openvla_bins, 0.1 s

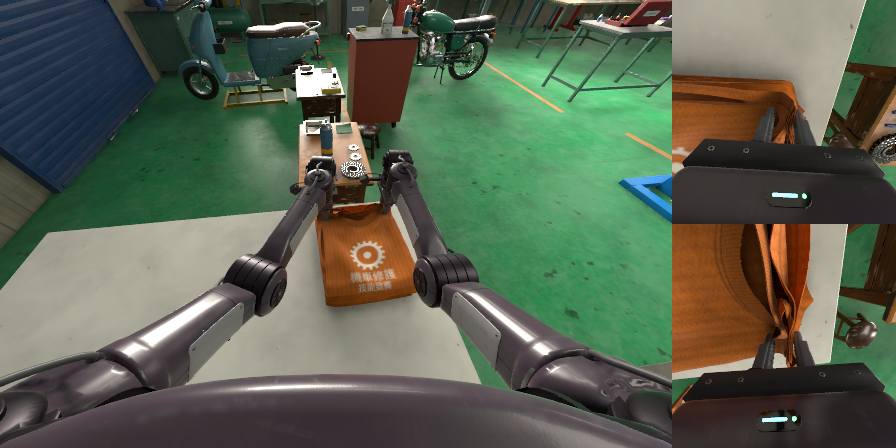R 172 -59 813, -1 57 82, -13 -82 56, 26. L -40 -36 797, -1 57 82, -13 -82 56, 26. Base. Head 0 52. Camera 693, 0 -62 -79

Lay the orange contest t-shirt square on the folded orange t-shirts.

127 126 129 133 128 128 60 128 125 130 133 129 127 60 128 128 128 128 128
